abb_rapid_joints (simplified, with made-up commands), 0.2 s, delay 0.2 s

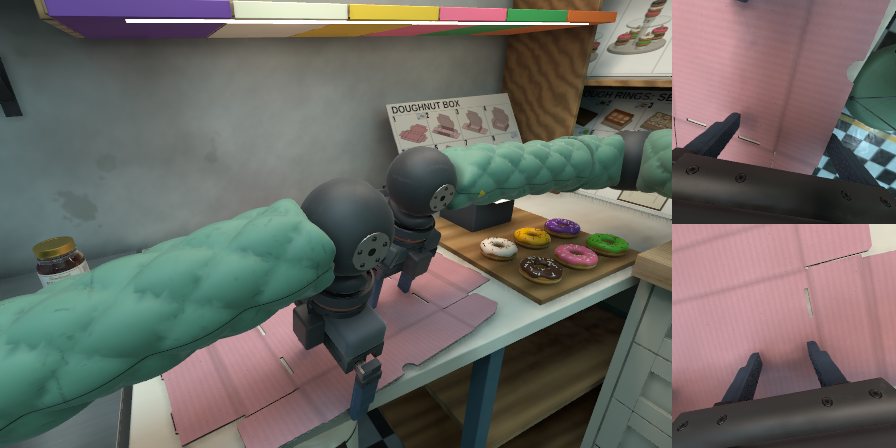R joints 78 39 -82 129 -114 95 -95, 616 -56 17, 27 1 -96, 3 -100 0, 60. L joints 74 45 -79 139 70 -99 2, 533 105 19, 20 1 -98, -98 -3 -21, 110. Torso joints 576. Base. Camera 245 259 354, 79 -47 -40, -53 -85 -4
T_ROB_R: MoveAbsJ [77.5,39.0,-82.2,128.9,-114.0,94.8,-94.7], v10, fine, tool0;
T_ROB_R: g_MoveTo 60.3;
T_ROB_L: MoveAbsJ [74.4,44.9,-79.2,138.8,70.0,-99.0,2.3], v10, fine, tool0;
T_ROB_L: g_MoveTo 110.0;
Set_torso [575.9];
Set_base [0.0,0.0,0.0];

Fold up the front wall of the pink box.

T_ROB_R: MoveAbsJ [77.0,39.0,-82.7,128.7,-113.9,94.5,-94.9], v30, fine, tool0;
T_ROB_R: g_MoveTo 60.4;
T_ROB_L: MoveAbsJ [75.1,44.7,-78.5,138.7,71.0,-99.5,2.4], v20, fine, tool0;
